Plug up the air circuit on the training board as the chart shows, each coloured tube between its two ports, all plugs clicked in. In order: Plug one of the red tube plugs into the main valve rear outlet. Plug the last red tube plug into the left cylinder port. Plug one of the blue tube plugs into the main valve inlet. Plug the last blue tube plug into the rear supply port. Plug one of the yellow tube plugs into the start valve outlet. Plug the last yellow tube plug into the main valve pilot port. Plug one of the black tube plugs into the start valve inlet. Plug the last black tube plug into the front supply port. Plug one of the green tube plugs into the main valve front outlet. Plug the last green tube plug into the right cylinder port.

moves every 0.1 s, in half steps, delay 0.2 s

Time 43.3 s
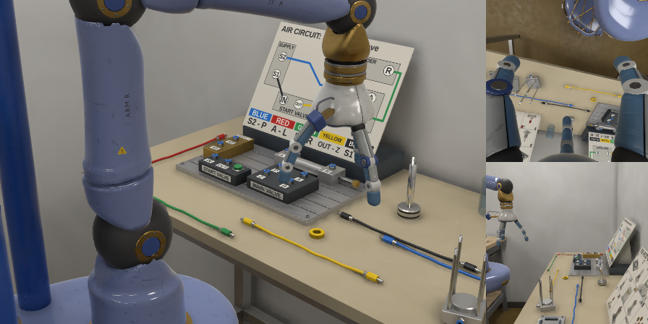C523 R538611493499600499451500587142t500418647i571541647m429541647e462539466

hold
R500494500
R500480500e500482500
R500462500e500464500
R500452500e500454500
R500452500e500456500
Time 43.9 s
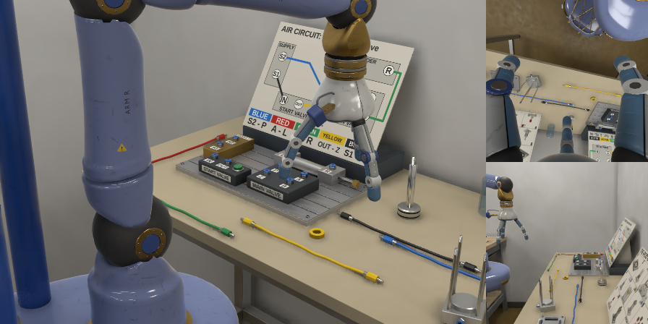C523 R538607493499600499451500587142t500418647i571541647m429541647e462536466

R500458500e500456500
R500474500e501464502
hold
hold
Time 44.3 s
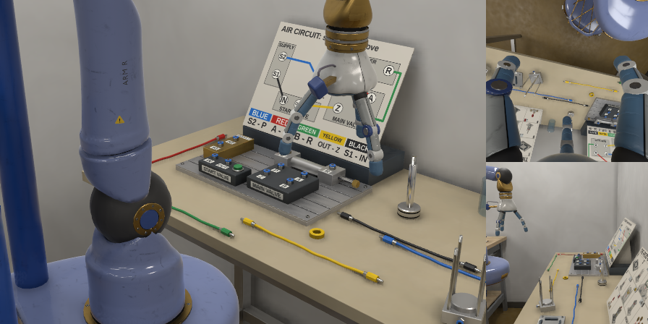C523 R538599493499600499451500587142t500418647i571541647m429541647e462527466

hold
hold
hold
B501502500
B505510500
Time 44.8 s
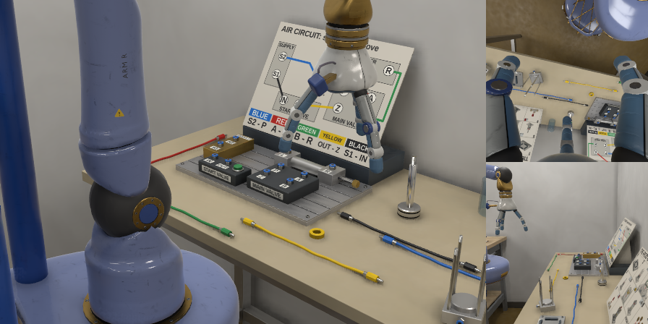C523 R538599493499600499451500587142t500418647i571541647m429541647e462527466

B512523500
B518535500
B523545500
B526552500
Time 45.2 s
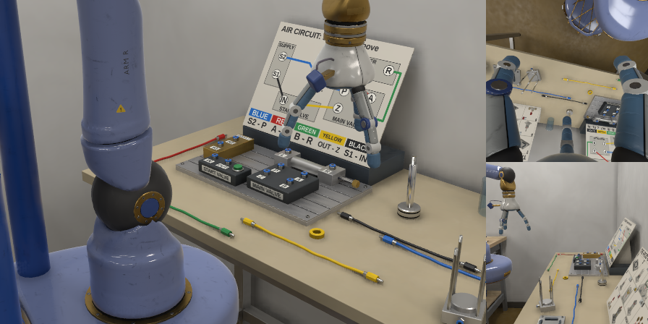C523 R538599502499600499451500587142t500418647i571541647m429541647e462527476

B529556500
B529556500
B527553500
B524548500
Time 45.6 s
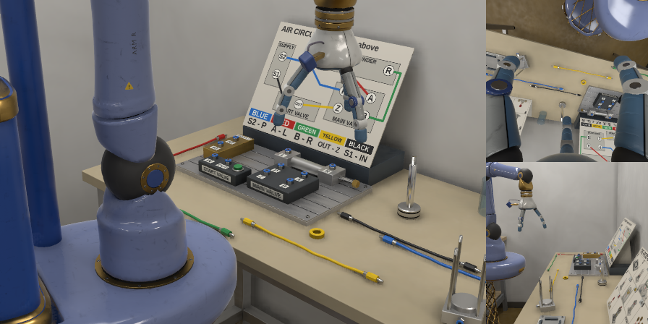C523 R537599528499600499451500587142t500418647i571541647m429541647e461527501

B520539500
B514527500
B507514500
hold
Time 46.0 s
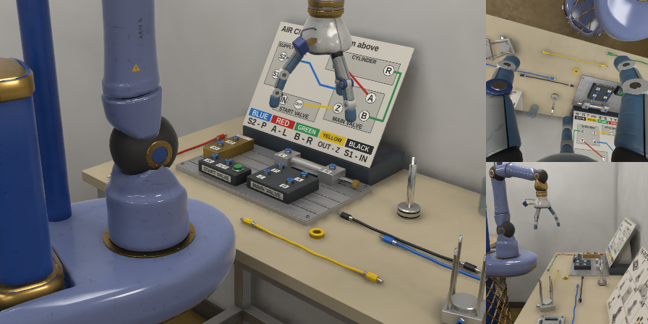C523 R536599546499600499451501587142t500418647i571541647m429541647e460527519

hold
hold
hold
hold
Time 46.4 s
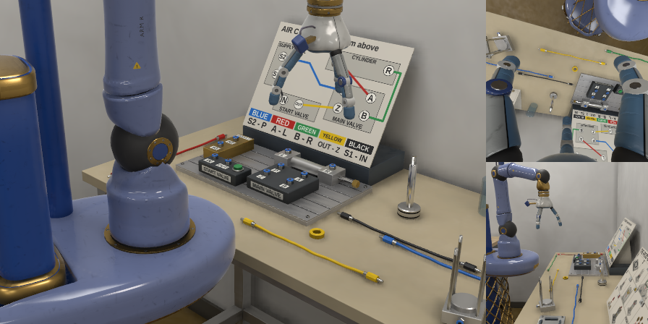C523 R536599547499600499451500587142t500418647i571541647m429541647e460527521

hold
R501500502
R507502508496496498500
R521508521488490495500
R541516544480482488500
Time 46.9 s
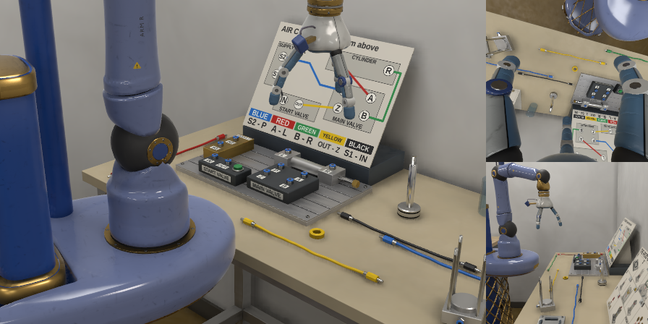C523 R537599547500600498450501587142t500418647i571541647m429541647e460526521

R557522575470470481500
R565528613465460472500
R564532658464448465500e558516592
R551538707468436456500e546526616
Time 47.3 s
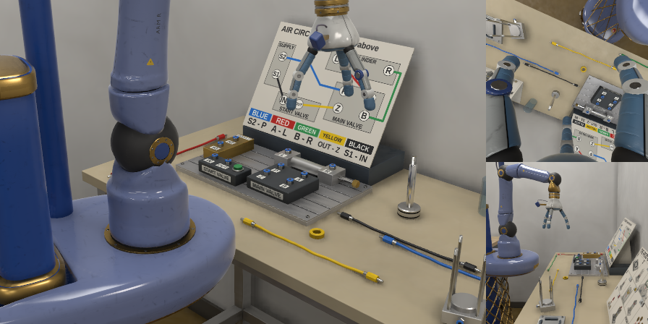C523 R548603562514597480436524573142t500418647i571541647m429541647e471527531

R520546754473424450500e525538634
R472556793483414449500e502550643
R413568817491406452500e475562646
R349580816498404457500e447572638
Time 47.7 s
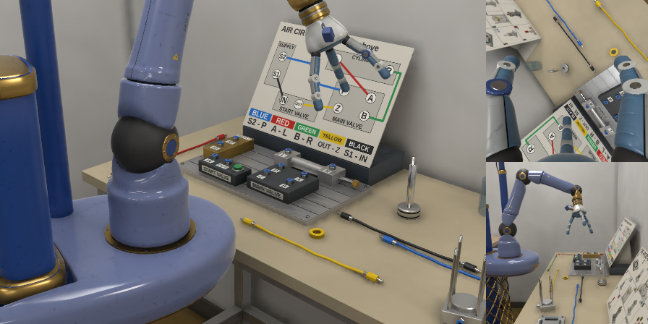C523 R553612611554582479423558527142t500418647i571541647m429541647e477535558

R294590792504404465500e424578623
R258596749509406474500
R247596696508414482500
R258590641509426489500
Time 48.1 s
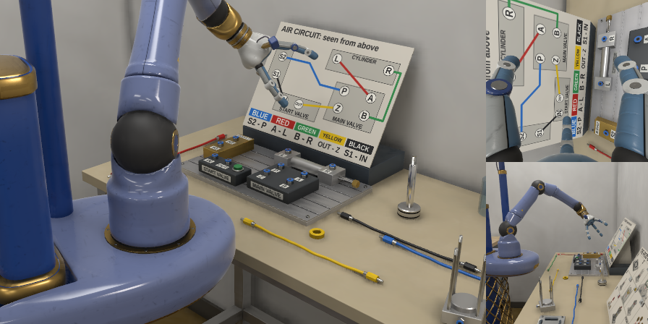C523 R516630672572565522438576479142t500418647i571541647m429541647e464551585

R296576593508442493500
R350554555506458498500
R416530527503476500500
R468512509
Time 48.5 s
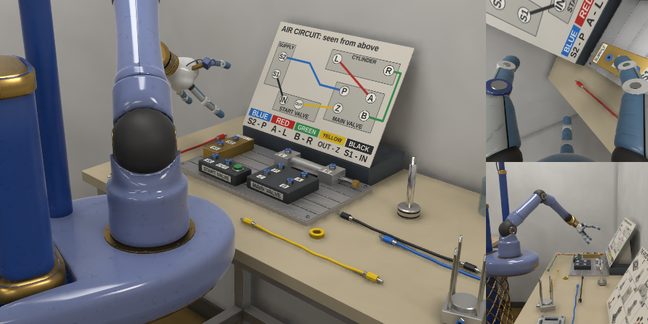C523 R473646694560560552455580460142t500418647i571541647m429541647e448564594

R494500502503496500500
hold
R502498499500498500500
R502502499t500504500i497498500m503498500
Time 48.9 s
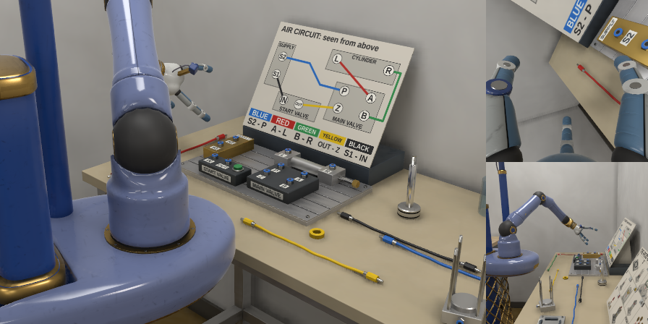C523 R469647696558560556457580458142t500418647i571541647m429541647e446564594

R504514502t500509500i492495500m508495500
R504524505t500512500i490494500m510494500
R507530505t500510500i491495500m509495500
R508532506t500507500i491495500m509495500
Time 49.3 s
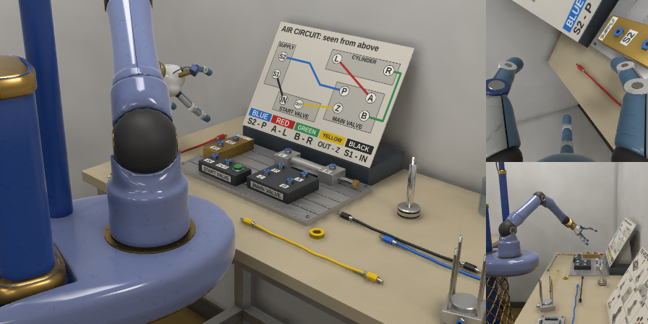C523 R469650696557560556457580458129t500427647i563536647m437536647e446566595

R508530506t500505500i491495500m509495500
R507530508t500505500i491495500m509495500
R507530508t500506500i491495500m509495500
R507532508t500507500i490495500m509495500
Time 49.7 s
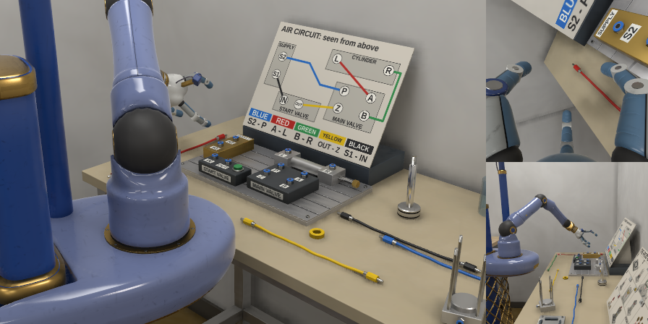C523 R471656698557560556457580458107t500436647i552530647m448530647e446570598

R507532508t500508500i490495500m510495500
R507532505t500508500i490494500m510494500
R507532505t500508500i490494500m510494500
R505532506t500508500i490494500m510494500
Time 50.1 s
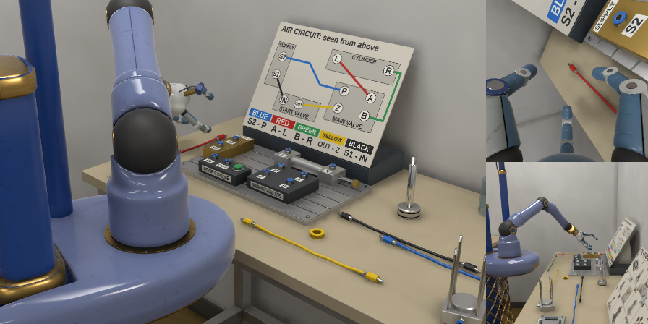C523 R472663699558560556457580458083t500445647i541524647m459524647e446575600

R505530509t500508500i489494500m511494500
R507530508t500511500i489493500m511494500
R508528506t500512500i489493500m511493500
R507524505t500513500i490494500m510494500
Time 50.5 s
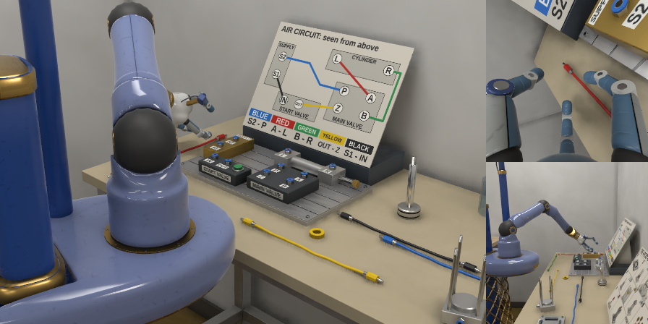C523 R473670701557560556457580458057t500456647i528516647m472517647e446581603

R504514505t500513499i494497499m506497499
R501504502t500513499i496498499m504498499
Rt500504499i494497498m506496498
Ri499500500m500499500
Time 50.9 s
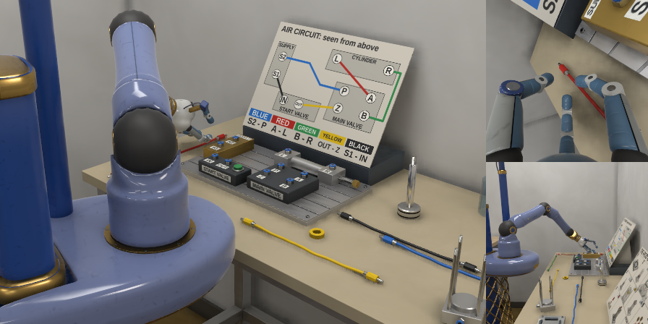C523 R474673702557560556457580458032t500473646i519511647m481511647e446584604

Rt500504500m500500501
R501500502t500504501i502501501m499501501
R509504508
R519508516t500503499i495496498m506497497
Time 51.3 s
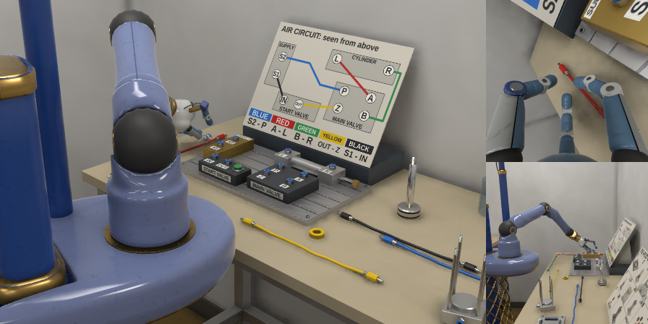C523 R474673702557560556457580458027t500477646i518511646m482510647e446584604

R526510525t500502500i500499500m500500499
R530510529501498502500t500501500i501500500m499501500
R529512531
R526514528500498500500
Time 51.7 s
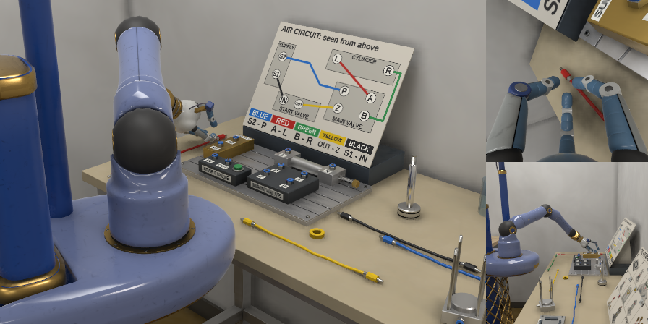C523 R479675706557560556457580458024t500479647i517509646m483510646e450589606

R520518520
R515518511
R505516503
R500514500i500501500
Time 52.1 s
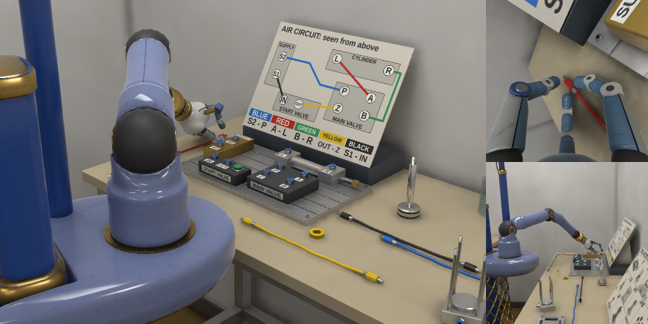C523 R484679711557560556457580457025t500479647i518510646m482510646e453595608

hold
Rt500501500
Rt500505500i496502501m503502501
hold
Rt500505500i496502501m503502501
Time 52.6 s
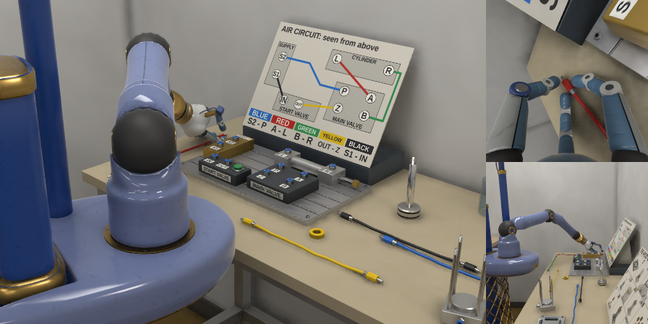C523 R484680711557560556458580457023t500480647i518506645m483506645e453596608

Rt500505500i496502501m503502501
Rt500505500i496502501m503502501
Rt500505500i496501501m503501501
Rt500501499i498503500m501503500
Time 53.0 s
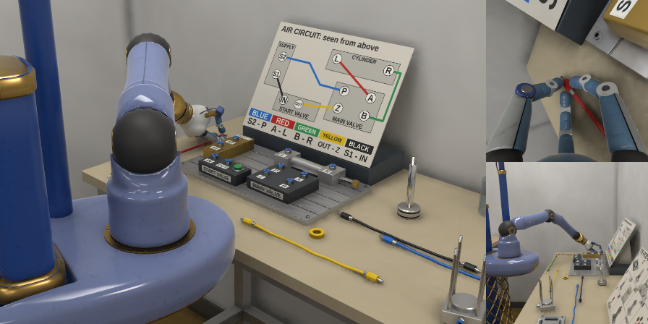C523 R484680711557560556458580457012t500487647i514504646m486505645e453597608

Rt500503498i494500497m506500498
Rt500507495i488497493m511497494
Rt500510495i485495492m514495493
Ri486496493
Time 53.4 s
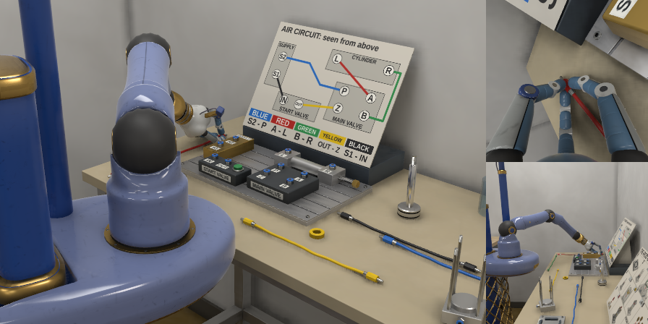C523 R484680711557560556458580457007t500491645i512503645m488503645e453597608

Rt500507496m513496493
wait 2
R503484495497500503500
R507462489495502507500
R509436477491506511500t500506497
R509424461488506513500m514496493
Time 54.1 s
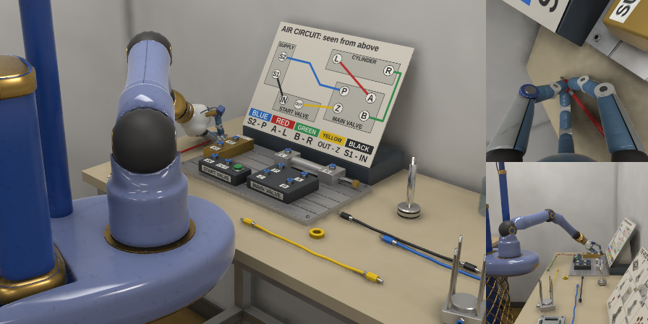C523 R484677710556562555456578456006t500492644i512503645m488503645e455593607

R512410443483508517500t500505498
R514402427482510518500i486496492
R513400417481510521500
R514402412480510523500
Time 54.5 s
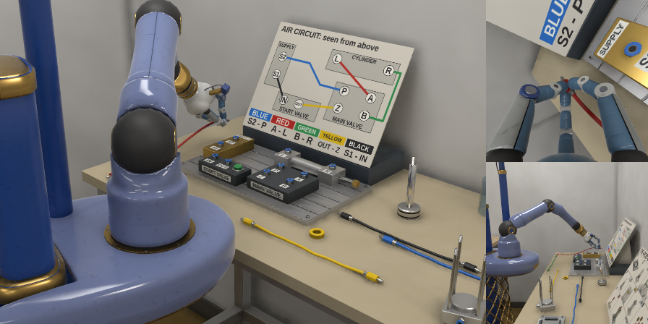C523 R487660699551573546445569452005t500493644i512503645m488504645e462572600

R519412402478510524500
R521426395478510524500
R519446389478510524500
R513462386478512524500
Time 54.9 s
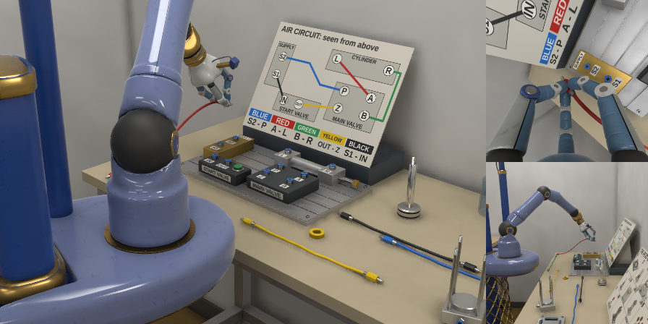C523 R490642679541585533433553448005t500493644i512503645m488504645e472553585

R515476382480512525500i485496492m515496492
R518484379480510525500t500504498
R518488374482510526500
R513488371482510526500
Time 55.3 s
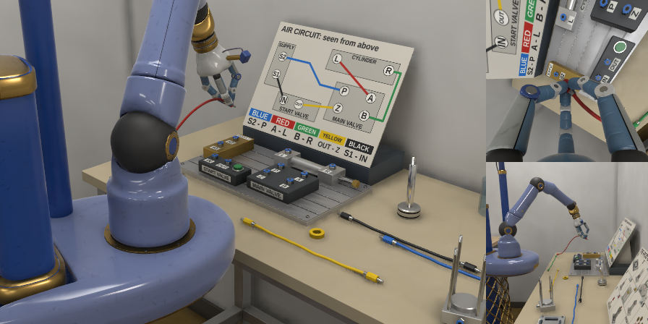C523 R493636654528594519422534448005t500493644i512504645m488504645e478541569

R513492368482510526500
R522498368481510527500
R531500371481512530500
R541500378480512533500m515497492
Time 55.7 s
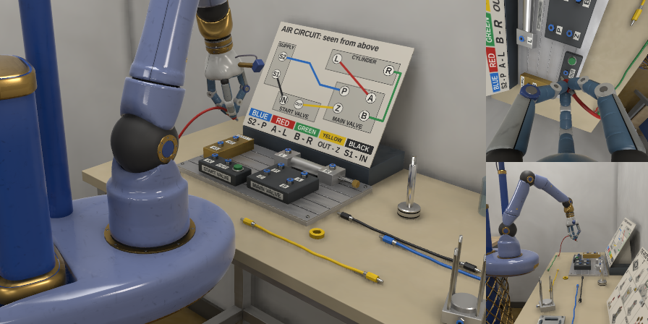C523 R496635627512599507414514451005t500493644i512503645m488504645e479533552

R559508397479514537500
R578520425480516541500
R595530479480514541500t500503498
R603534528483512536500
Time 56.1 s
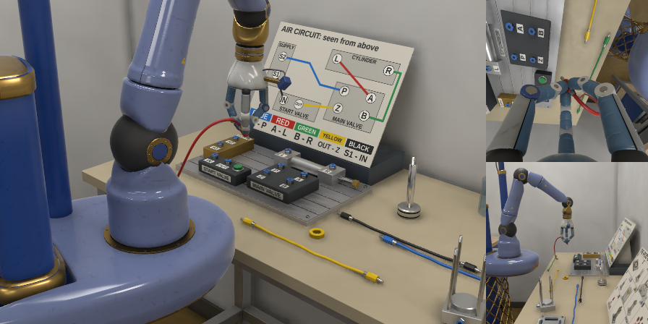C523 R507637606487599495410486459005t500493644i512503645m488504645e486533546

R605538561486510530500
R598538571488510526500i484497492
R586544566491510523500t500503499m516496492
R568552555493510522500
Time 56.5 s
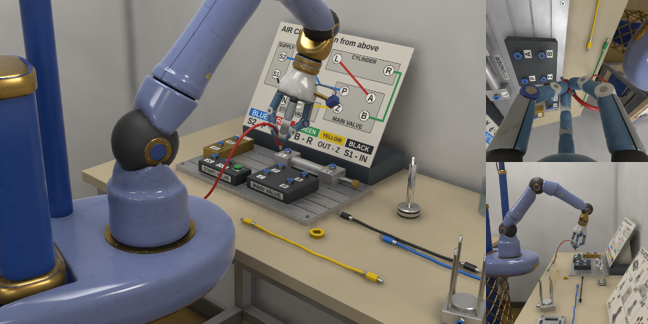C523 R527643616464592486413461469005t500493644i512503645m488504645e511553560

R548556538494508521500
R531554524494508518500
R516548513496506514500
R505538506498504510500m516497491
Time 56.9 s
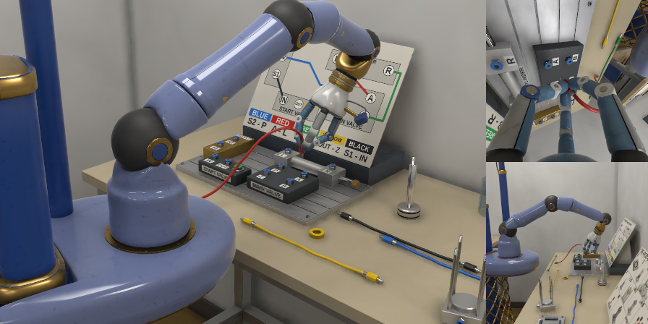C523 R538654624449584484419446477005t500493644i512504645m488504645e523577571

R500520503
R500506500
Rt500502499
hold
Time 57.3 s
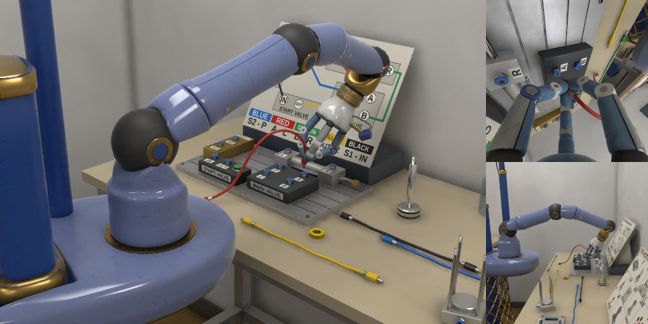C523 R539659625445582484421443478005t500493644i512504645m488504645e525584573

hold
hold
Ri483498492
hold
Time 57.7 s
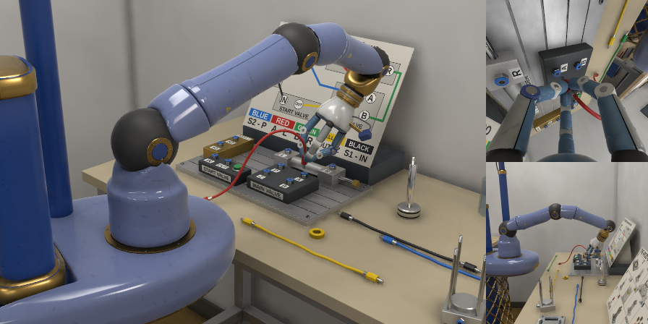C523 R539659625445582484421443478005t500493644i512504645m488504645e525584573

hold
Ri483497491m517497491
hold
hold
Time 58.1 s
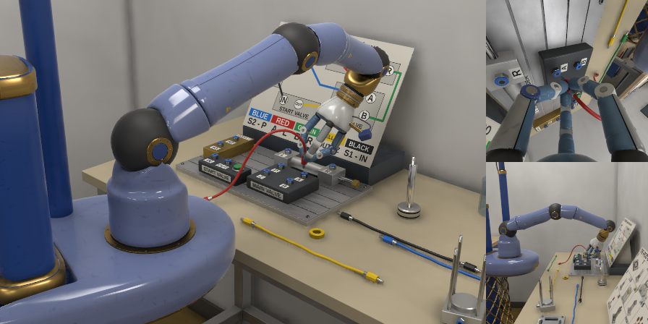C523 R539659625445582484421443478005t500493644i512504645m488504645e525584573

Rm516497491
hold
Rt500501499
Rm517497491
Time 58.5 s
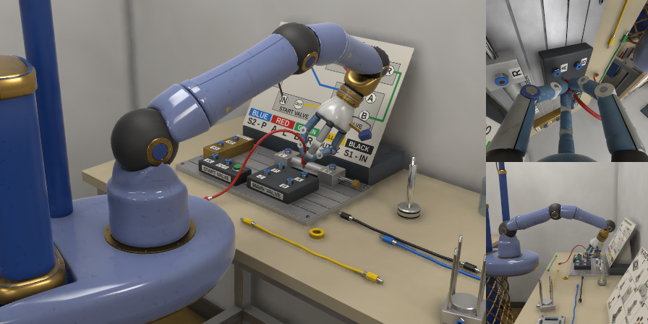C523 R539659625445582484421443478005t500493644i512504645m488504645e525584573

R501502502
R501506504499500496500
R501508504t500501500
hold
